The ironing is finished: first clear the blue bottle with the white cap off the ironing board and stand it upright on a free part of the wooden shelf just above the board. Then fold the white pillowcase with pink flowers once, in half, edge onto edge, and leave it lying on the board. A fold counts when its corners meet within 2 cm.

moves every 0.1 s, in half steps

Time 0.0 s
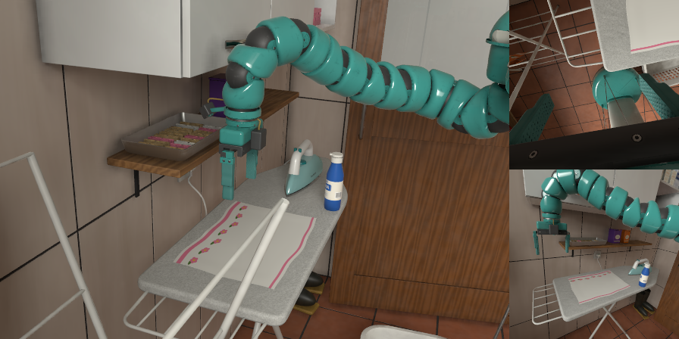C521 R498597482500600500536500593110e543540511

R500498498
hold
R503500497
R503500497
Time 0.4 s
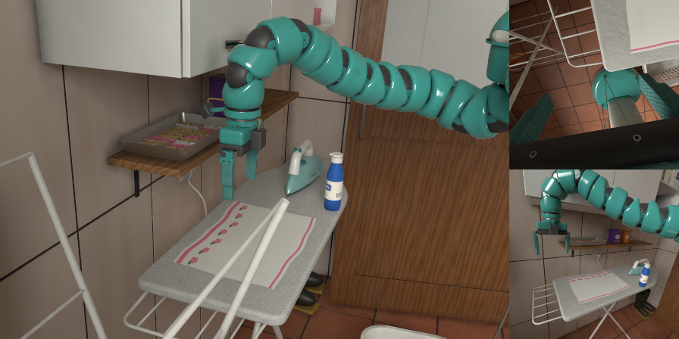C521 R498597482500600500536500593110e543540511

hold
hold
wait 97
R500516484500498500500
R498536468499498498500
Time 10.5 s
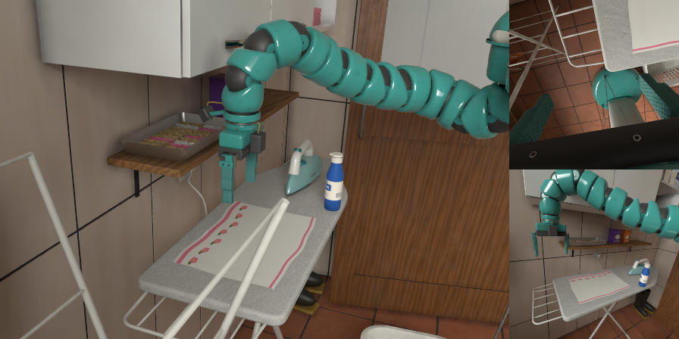C521 R497599481500600500535500594110e543540510

R496556451497496495500
R494572441497494497500
R487584445490494499500
R475588459482494499500
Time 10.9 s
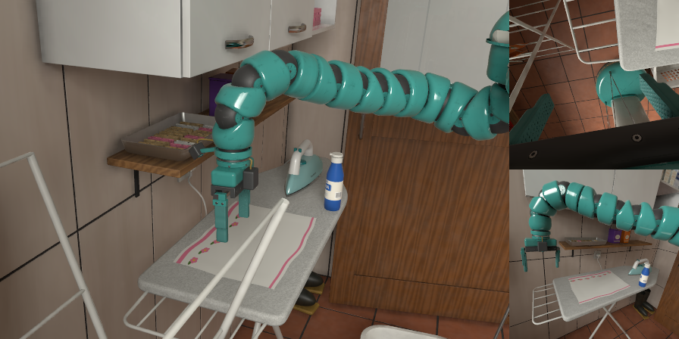C521 R495616470504600494532505595110e540547502

R464584489472494503500
R453572513465496508500
R447558536461498509500
R447546546461500509500
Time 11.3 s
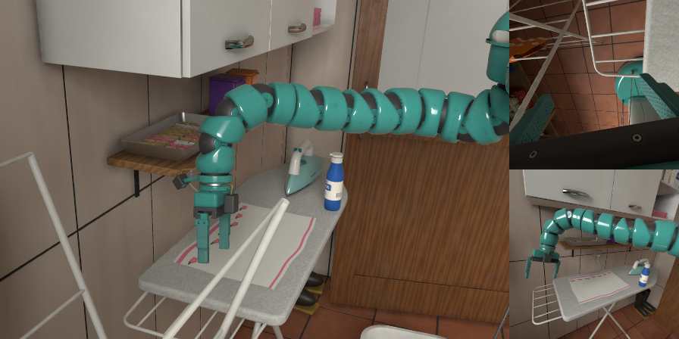C521 R484631473502595469528529591110e535562512

R450536559464502513500e501604579
R456530567465504518500
R467530580469508523500
R473528588475512527500
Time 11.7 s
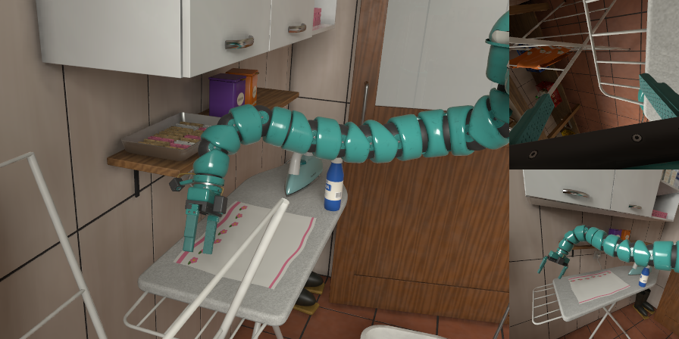C521 R476637487490586450526551582110e537582528

R483526582482514529500
R490526580489516528500
R497524576496518526500
R502522573500520525500
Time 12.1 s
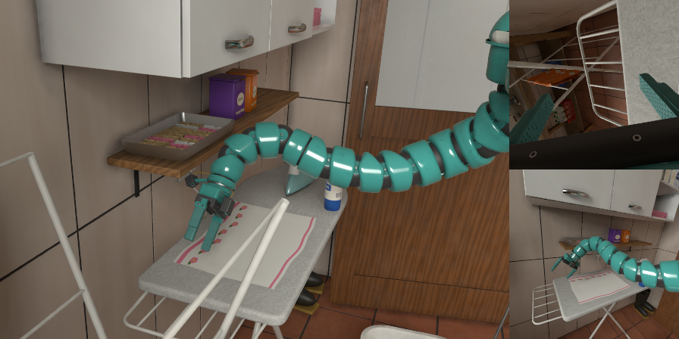C521 R474643506466576445523564574110e549600533

R507522570504520524500
R515524572509522523500
R522524576513524524500
R531522574514526524500
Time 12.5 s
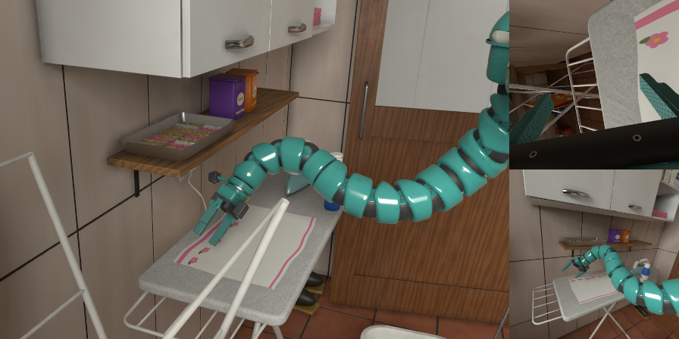C521 R477647520447572455524564573110e559614524

R538520571517526523500
R544518569519526521500
R548516564521526522500
R552512563522528520500
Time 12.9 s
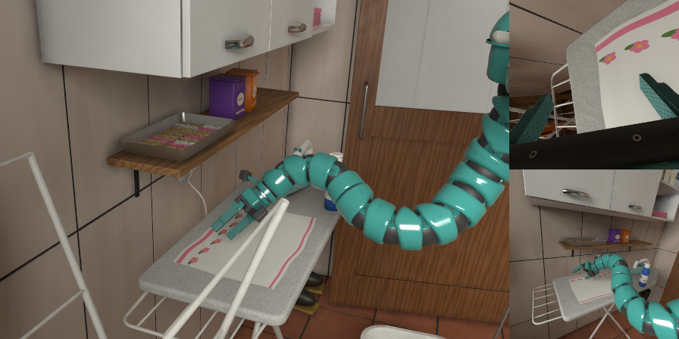C521 R488651537427565479528557577110e571625515

R558510564524528520500e568552468
R565508562524526519500e573552471
R567504562524526519500
R570506557524526519500
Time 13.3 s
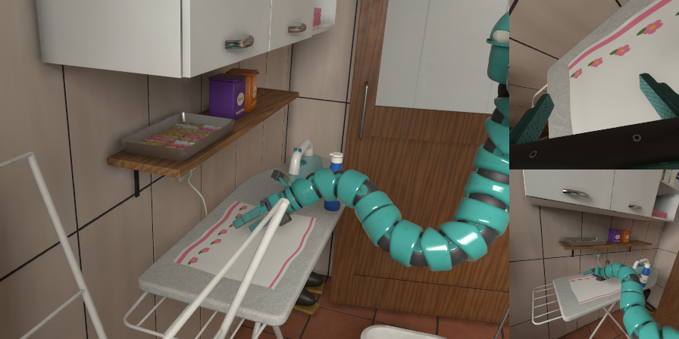C521 R501653550417555504536549580110e586635508

R574502560525528517500
R580504559525528515500
R584506559525528515500
R588504559527528515500
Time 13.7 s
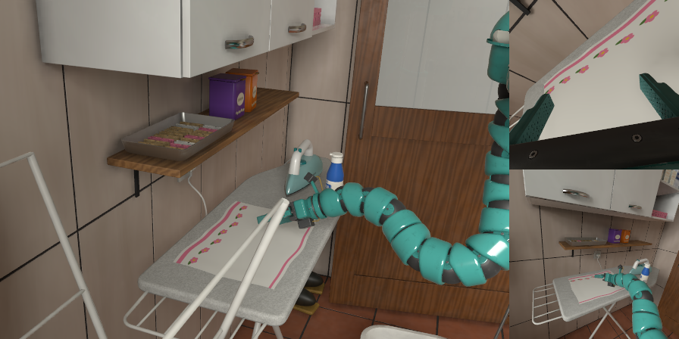C521 R516654561415545526546540579110e602643502

R590504558528528513500
R595506557527530509500
R599506558527530507500
R602504561528530505500
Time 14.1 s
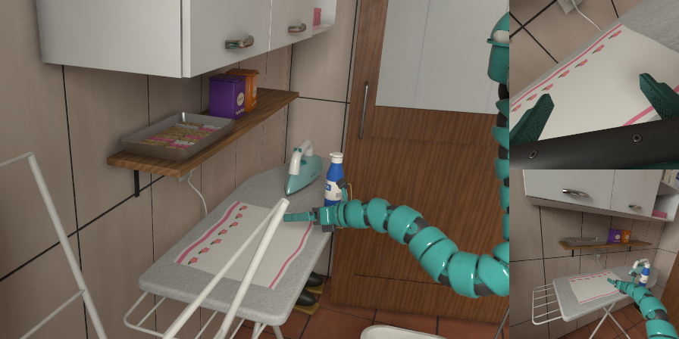C521 R539656575421530553561527575110e619649497

R602500561526530503500
R603494559523530498500
R604488561522528495500
R602480563518526492500
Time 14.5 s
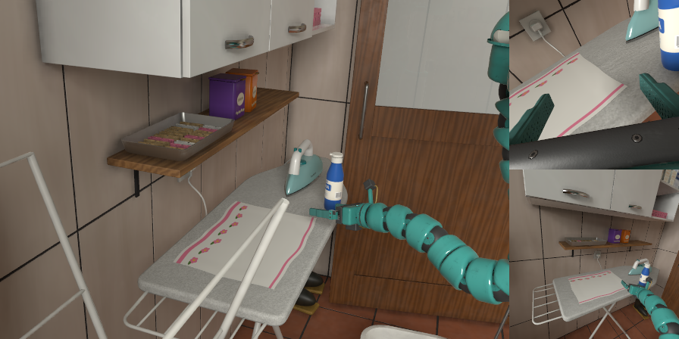C521 R561655588434522571575514565110e631653495

R598472562515526489500
R590466558514522487500
R581464554509520488500
R564470541506516491500
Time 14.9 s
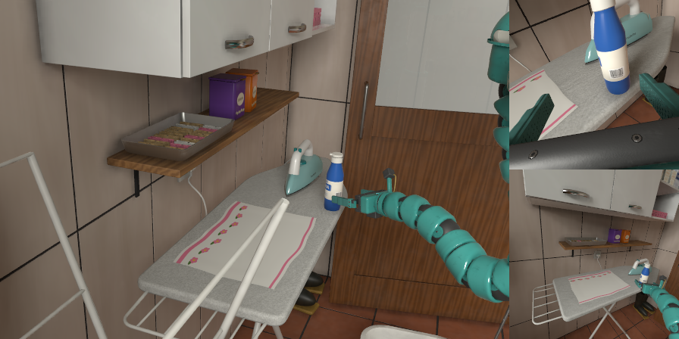C521 R579648600447521582584503554110e634652498

R545480528504510493500
R523486514503506497500
hold
R500496500
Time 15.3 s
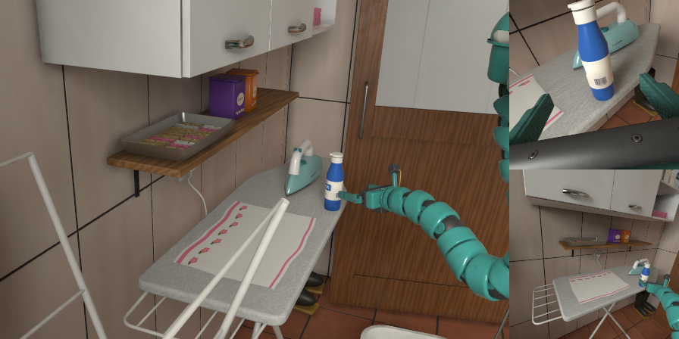C521 R583646603450521584586500551110e634651499

hold
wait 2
R501498496
R501496496
hold
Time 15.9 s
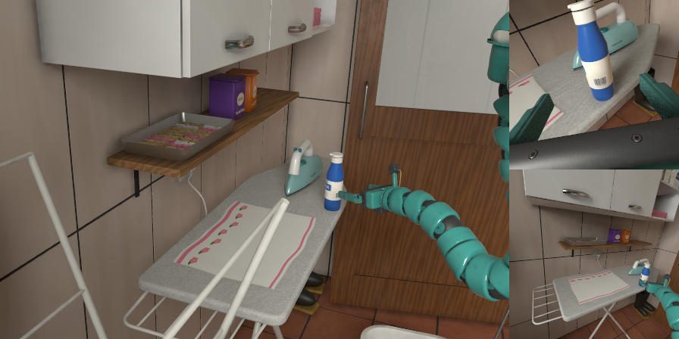C521 R584646603450521584586500551110e634651499

hold
hold
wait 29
R492500515500500500497e482502512
R481504532500500500491e473504532
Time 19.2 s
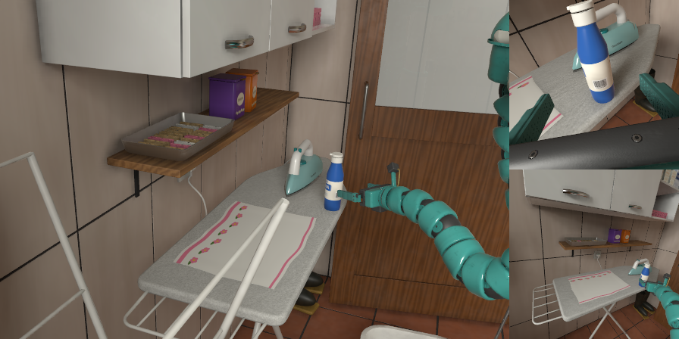C521 R582646605450521584586500551110e632651500

R473506551
R466508561500500498483
R463508565
R464506561500500500491
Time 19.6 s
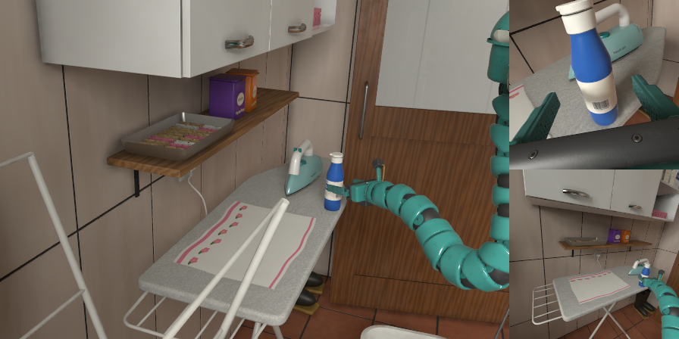C521 R575648619450520584586500551085e625653513

R467504558
R468502554498500500496
R473504543
R480502528
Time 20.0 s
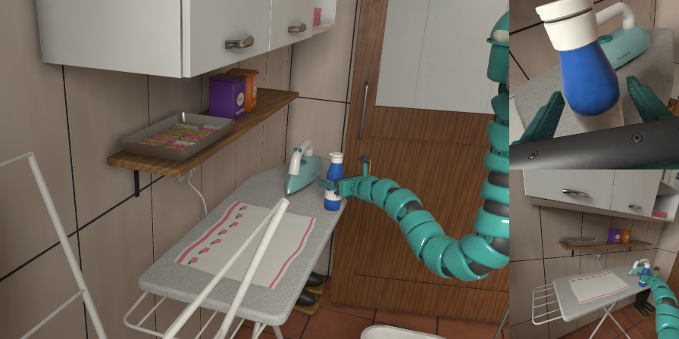C521 R568649630450521584586500551080e619653525

R490498514
hold
R501502496
R501500496500500500460
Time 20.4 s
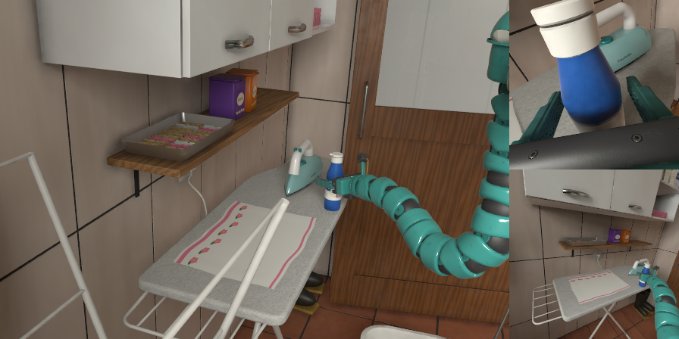C521 R568649631450521584586500551080e618652527

R501500496500500500460
R501500496500500500460
hold
R500498498500500500460
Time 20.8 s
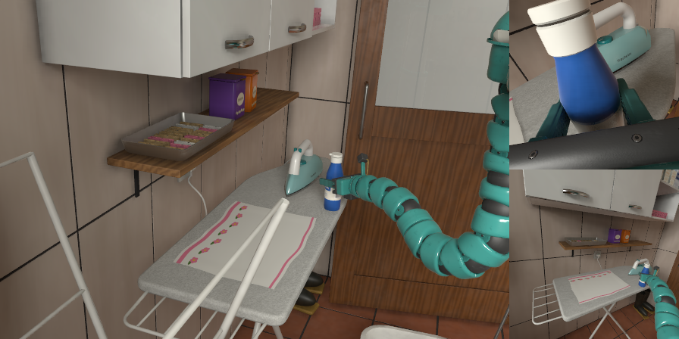C521 R568649631450521584586500551054e618653527

R500498498500500500460
R500494498500500500490
R497478497500500500490
R495452497502500500490
R491424496
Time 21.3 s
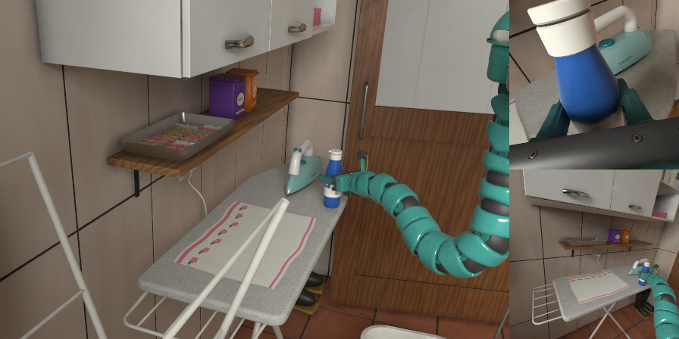C521 R567645631450521584586500551053e616651527

R487404495
R481394493502498500500
R473390493502496500500
R459392490500494500500
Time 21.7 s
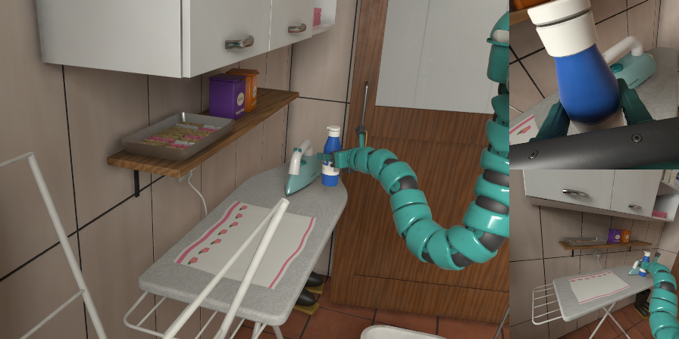C521 R563624630449521583585500552053e607642531

R448398487500492500500
R437406482502488500500
R427414479502484500500e445452529
R419420477501482502500
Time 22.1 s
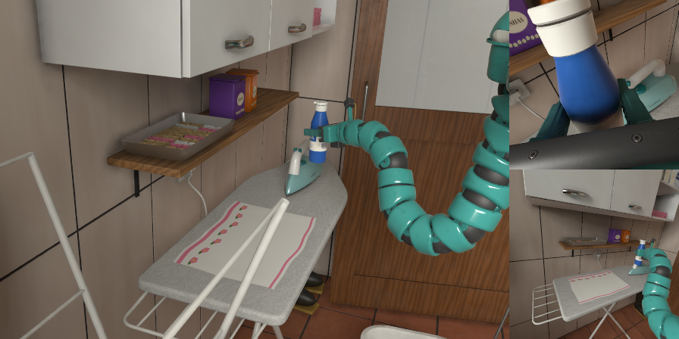C521 R549605627442521579581500559053e595631538

R418422475501482502500
R418424475500482500500
R420424475500482500500
R426426475502482500500
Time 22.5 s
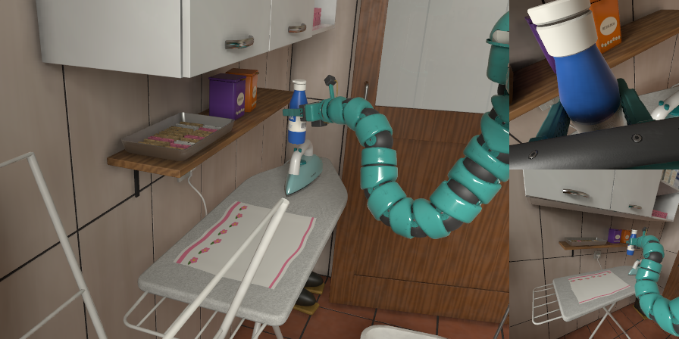C521 R531590623433522571573500569053e583619544

R434434477502486500500
R449446481502488500500
R467464485500492500500
R485478492
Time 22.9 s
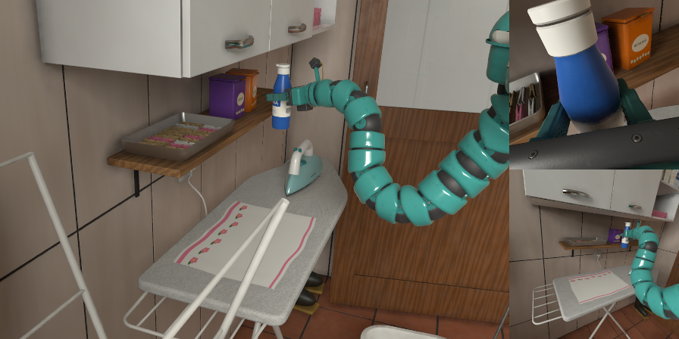C521 R519579619427521565566500575053e576611547

R497490495502498500500
hold
hold
hold
hold
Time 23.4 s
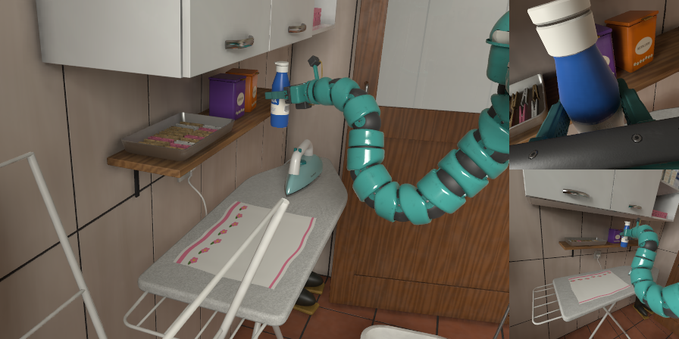C521 R519579619426521564566500575053e576610548

R478494490500494500500
R453492484500486500500
R425488479500478500500
R409484477500474502500
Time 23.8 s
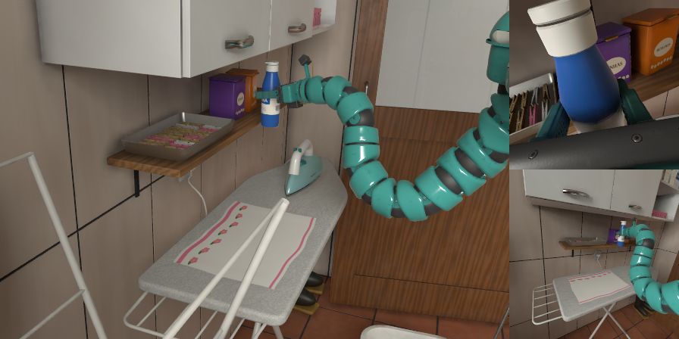C521 R511578618422521559561499580053e573608549

R404486486500478502500
R410488504500486500500
R421494519500492500500
R434496525
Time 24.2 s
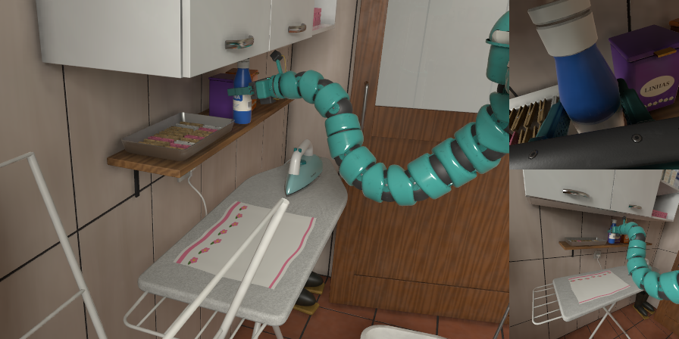C521 R488577619415521548549500587053e566602556

R456506518
R477510511
R492520500
R501520496
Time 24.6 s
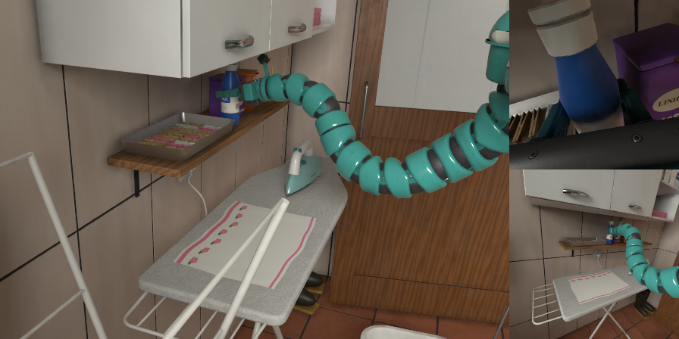C521 R481580623415521547549500587053e564602559

R501512496
hold
hold
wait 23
R501500496502500499516
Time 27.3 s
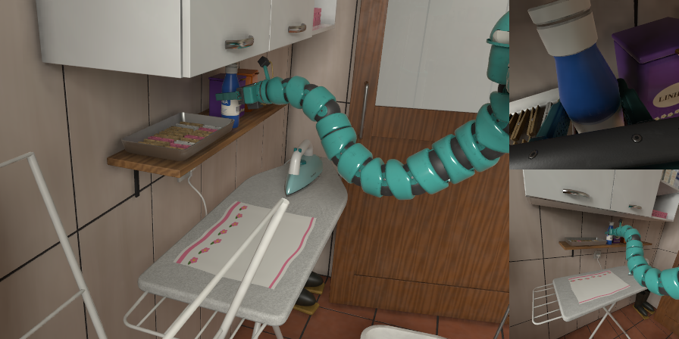C521 R481582622414521547549501587053e565603559

hold
R500500498500500500500
R503500497500500500518
R520500486
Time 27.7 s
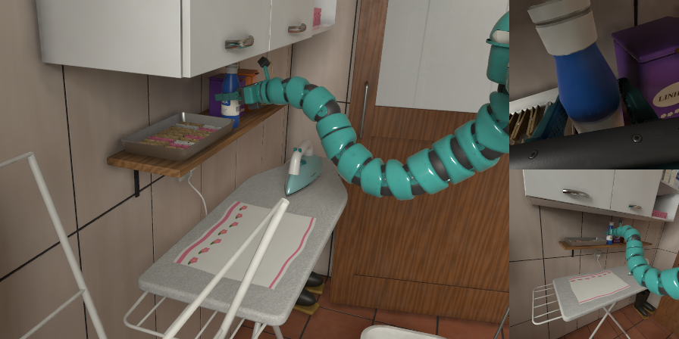C521 R481582622414521547549501587071e565604559

R542498473502500500503
R563496462
R575506455500500500479e526526453
R575528457507506506500
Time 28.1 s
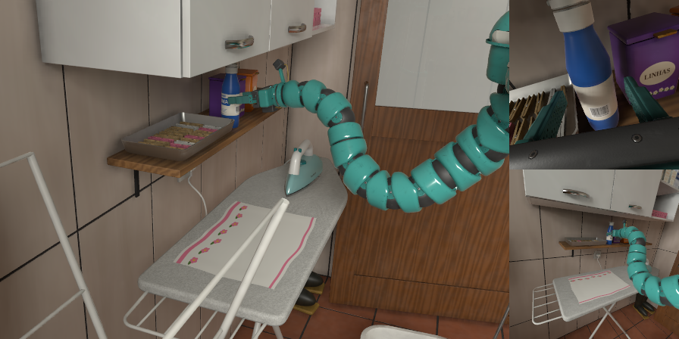C521 R494582616414520548549500587074e570609551

R568556461512512511476
R559576470515516514500
R554588474516514517500
R551594478518510517500
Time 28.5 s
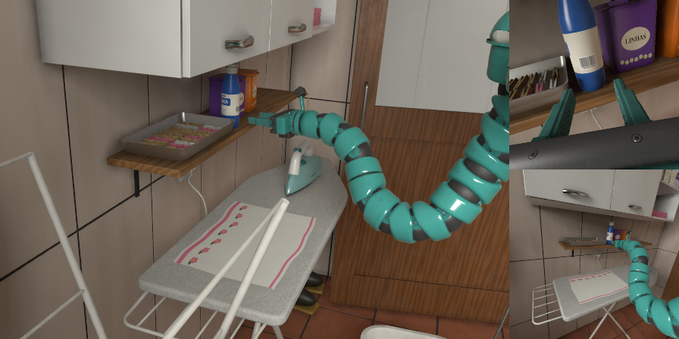C521 R507597609418506557557497582050e582628535

R549596479517504513500
R548598483513496507500
R548600490509490504500
R549596496501484496500
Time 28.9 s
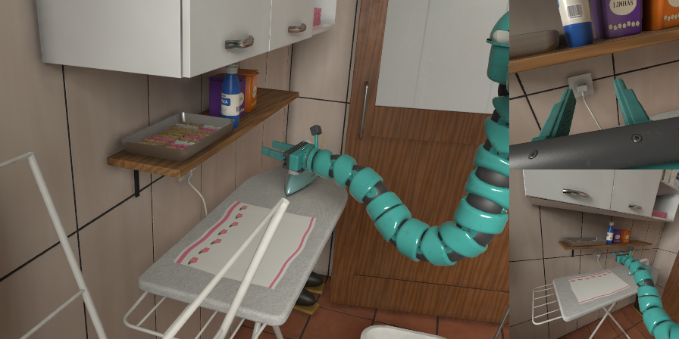C521 R517618606417495555555492583050e604647534

R549592500495478488500e614526562
R545574501490476481500e595502563
R540564504486478476500e571488561
R536552503482482473500e546480553
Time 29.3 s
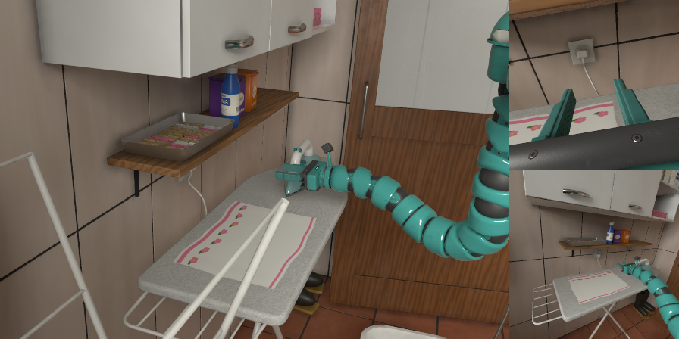C521 R527636607409510541540492591050e624649546

R532544502481484468500e527476546
R529536501482486466500
R527532499482488466500
R526528496482492466500
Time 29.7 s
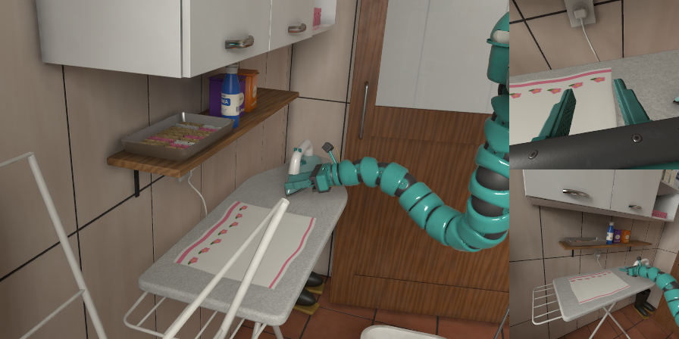C521 R534645607411535529530497595050e629644555

R526524496482496466500
R524522496482498465500
R522520493481500462500
R521520489483502463500
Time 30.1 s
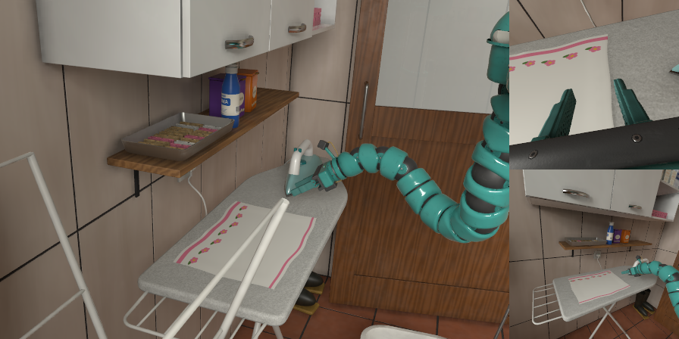C521 R539650607423560521528503596050e626638562

R521516489485504463500
R519512488486506466500
R520510486488506468500e472464530
R516508487488506472500e482466529
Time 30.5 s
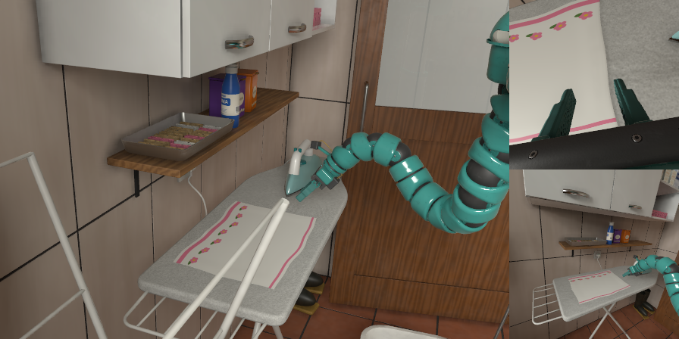C521 R543654605441579516533505594050e621631567

R511504490493506480500e486472523
R503498495
R503498497499500496500
hold
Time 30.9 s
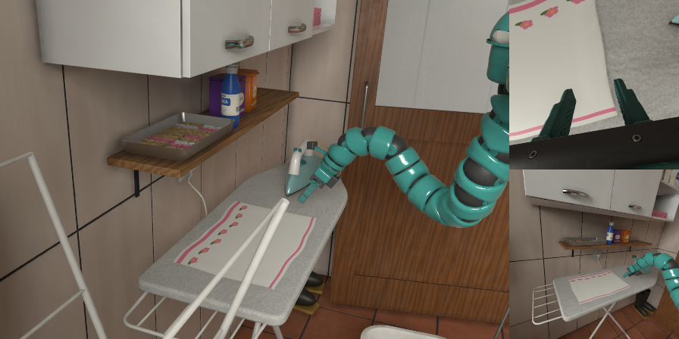C521 R545655604448584515536505593050e619627570

hold
hold
hold
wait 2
R492516500e503500505
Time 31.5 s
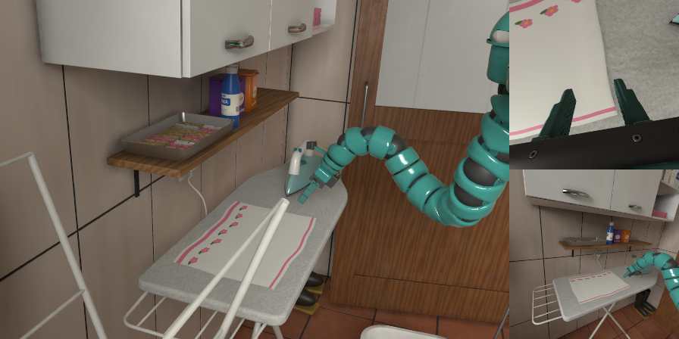C521 R544655604449585515535505593050e619627570

R481536503e502502507
R476546506498500501500e495510503
R475546508
R484538504
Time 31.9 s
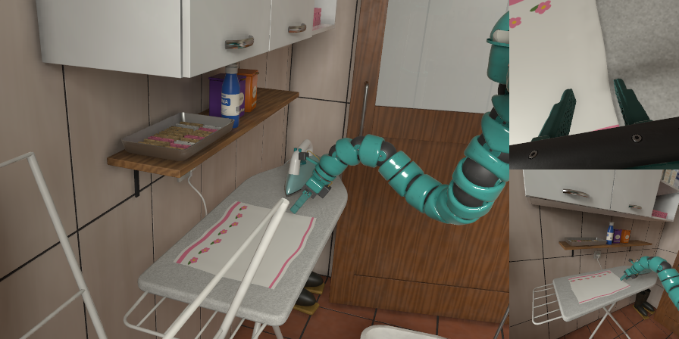C521 R539665606449585513535507593050e617629571

R494528500
R498522500
R500520498
R500512498
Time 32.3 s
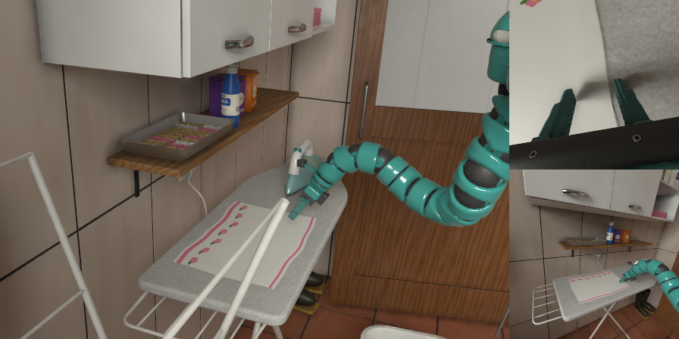C521 R539670606448584514535506593050e617632569

hold
hold
hold
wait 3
R498504491
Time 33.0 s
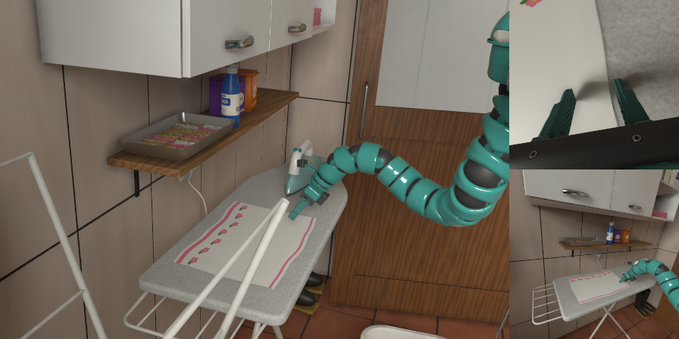C521 R539670606448584515535505593050e617632569

R496502484
R495502480
R493500478
R493494478
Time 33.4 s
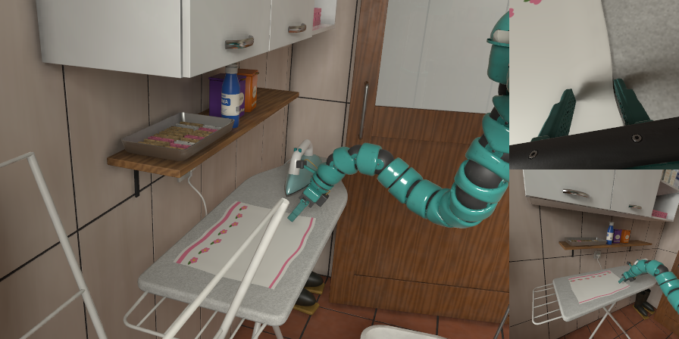C521 R538670603449585515536505593050e617632568

R494488484
R497484489
R497482489
R497484489
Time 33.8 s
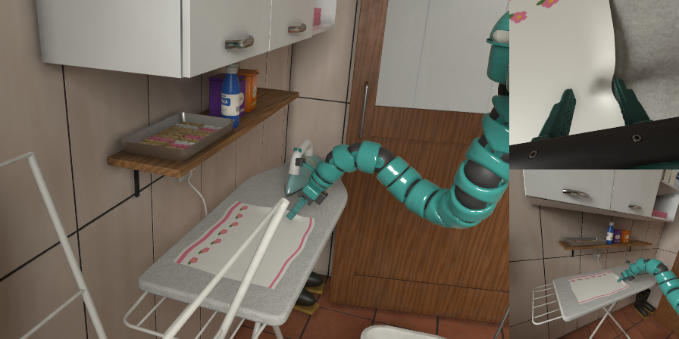C521 R537667601448585514535506593050e616631567

R497488487
R497490487
R497492487498500501500
R500492492488500505500
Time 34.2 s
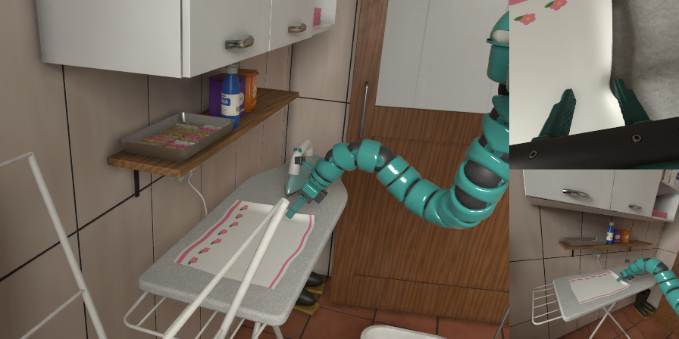C521 R536665599448584514535507593050e615631567

R500492498477500509500
R502492500471500509500
R502492500470500511500
R502490500470500511500
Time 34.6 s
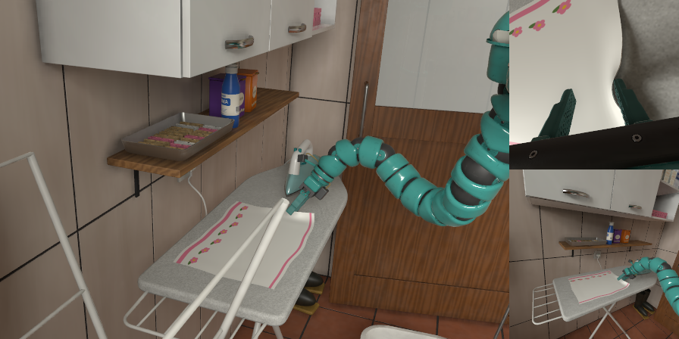C521 R536664599441581495534530589050e615631571

R502492500470500511500
R504492501468500512500
R502490500470500513500
R501498496482500508500
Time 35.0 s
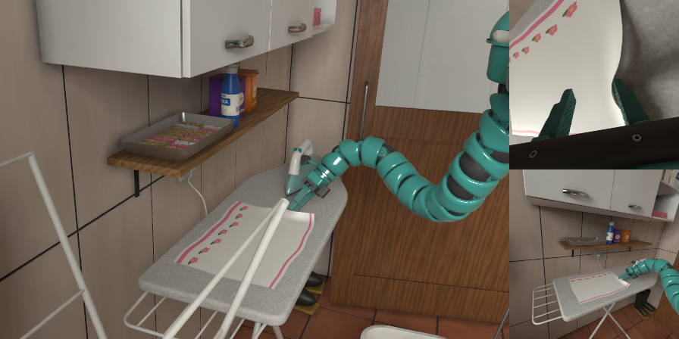C521 R536663600435573479531550581050e615632576

R498504491493500502500
R499510489
R499512489
hold
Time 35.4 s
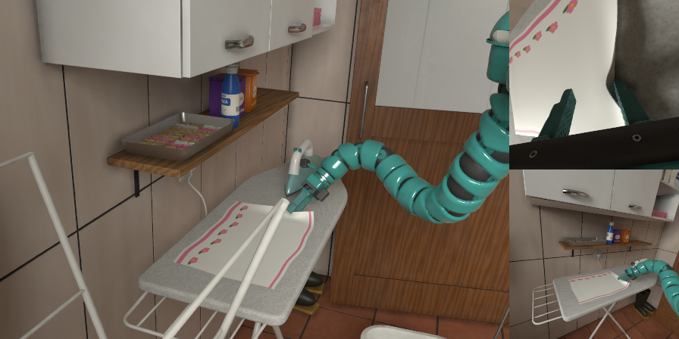C521 R536665598435572477530553579050e615634576

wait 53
R500498498500500500486
hold
hold
hold
